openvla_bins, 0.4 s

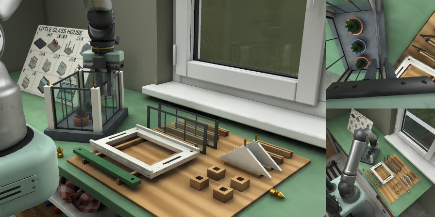R -172 -50 1092, 1 95 32, 98 6 -19, 18. Camera 1209, 0 -95 -32

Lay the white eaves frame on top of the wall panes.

131 91 113 128 125 127 57
